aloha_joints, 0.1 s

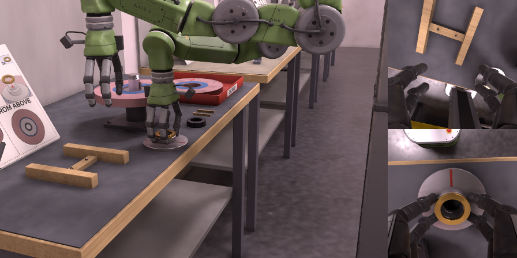R joints -42 14 41 45 137 124 89, 457 142 26, 0 0 -100, 1 100 0, 44, tips 19 -30 147, 18 30 147, -18 30 147, -18 -30 147. L joints 17 -5 90 28 120 148 -150, 514 327 180, 0 0 -100, 29 -96 0, 80, tips 18 48 147, 18 -48 147, -18 -48 147, -18 48 147. Torso joints 758. Base. Camera -48 1185 439, 35 -88 -33, -93 -37 -2
[0.289, -0.093, 1.577, 0.484, 2.092, 2.585, -2.617, 0.63, 0.018, 0.048, 0.147, 0.018, -0.048, 0.147, -0.018, -0.048, 0.147, -0.018, 0.048, 0.147, -0.733, 0.241, 0.713, 0.782, 2.396, 2.156, 1.560, 0.35, 0.019, -0.030, 0.147, 0.018, 0.030, 0.147, -0.018, 0.030, 0.147, -0.018, -0.030, 0.147, 0.758, 0.000, 0.000, 0.000]

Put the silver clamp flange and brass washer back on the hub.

[0.290, -0.092, 1.576, 0.484, 2.092, 2.585, -2.617, 0.63, 0.018, 0.048, 0.147, 0.018, -0.047, 0.147, -0.018, -0.048, 0.147, -0.018, 0.047, 0.147, -0.733, 0.243, 0.712, 0.781, 2.396, 2.155, 1.561, 0.22, 0.019, -0.018, 0.142, 0.018, 0.012, 0.140, -0.018, 0.012, 0.141, -0.018, -0.012, 0.140, 0.758, 0.000, 0.000, 0.000]
